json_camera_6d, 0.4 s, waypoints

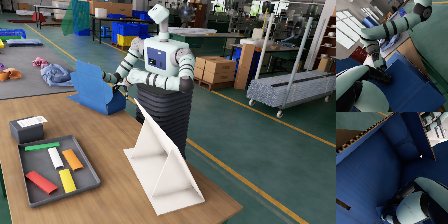R -522 -85 1629, -32 93 21, 63 37 -68, 0, tips 13 31 104, 17 41 105, 4 42 104. L -294 -105 1525, -24 84 48, 81 44 -38, 81, tips 12 11 103, 18 -87 105, 3 -89 105. Base. Camera 1462, 10 -91 -40
{"right": {"position": [-0.522, -0.085, 1.629], "rotation": [0.709, 0.086, 0.700, 0.631, 0.367, -0.683], "gripper": 0.000, "thumb": [0.013, 0.031, 0.104], "index": [0.017, 0.041, 0.105], "middle": [0.004, 0.042, 0.104]}, "left": {"position": [-0.294, -0.105, 1.525], "rotation": [0.531, -0.300, 0.793, 0.813, 0.445, -0.376], "gripper": 0.081, "thumb": [0.012, 0.011, 0.103], "index": [0.018, -0.087, 0.105], "middle": [0.003, -0.089, 0.105]}, "base": [0.000, 0.000, 0.000]}

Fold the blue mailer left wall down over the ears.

{"right": {"position": [-0.522, -0.083, 1.629], "rotation": [0.708, 0.080, 0.701, 0.633, 0.367, -0.681], "gripper": 0.000, "thumb": [0.016, 0.059, 0.091], "index": [0.016, 0.024, 0.097], "middle": [0.004, 0.034, 0.101]}, "left": {"position": [-0.295, -0.104, 1.525], "rotation": [0.532, -0.301, 0.792, 0.813, 0.443, -0.378], "gripper": 0.081, "thumb": [0.012, 0.011, 0.103], "index": [0.018, -0.089, 0.104], "middle": [0.003, -0.090, 0.106]}, "base": [0.000, 0.000, 0.000]}
